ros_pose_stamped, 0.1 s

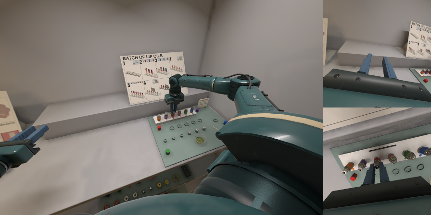R 490 -449 86, 0 0 -100, -30 -95 0, 13. L 562 141 244, 86 -50 -14, -50 -86 0, 32. Base. Head -37 38. Camera 98 -53 537, 63 -48 -61, -61 -79 0
right_pose: {position: {x: 0.4896, y: -0.4494, z: 0.0856}, orientation: {x: -0.988, y: 0.154, z: -0.001, w: 0.001}}
right_gripper: {position: 0.0131}
left_pose: {position: {x: 0.5618, y: 0.1407, z: 0.2444}, orientation: {x: 0.729, y: -0.195, z: 0.633, w: 0.172}}
left_gripper: {position: 0.0318}
base: {forward: 0.0000, left: 0.0000, turn_left: 0.000}
head: {pan: -0.654, tilt: 0.659}

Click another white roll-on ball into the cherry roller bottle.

right_pose: {position: {x: 0.4894, y: -0.4504, z: 0.0839}, orientation: {x: -0.988, y: 0.154, z: -0.001, w: 0.000}}
right_gripper: {position: 0.0281}
base: {forward: -0.0001, left: 0.0000, turn_left: 0.000}
head: {pan: -0.652, tilt: 0.659}
